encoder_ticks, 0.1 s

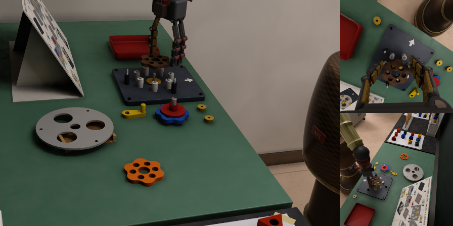R joints 31 24 31 80 1 44 -62, 567 -318 95, 1 0 -100, -50 86 0, 80. Torso joints 255. Camera 1029 952 693, -31 -80 -51, -95 31 9
2399,2325,2402,2961,2055,2546,1348,80,255

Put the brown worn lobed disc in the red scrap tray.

2428,2348,2382,2926,2055,2580,1368,76,255
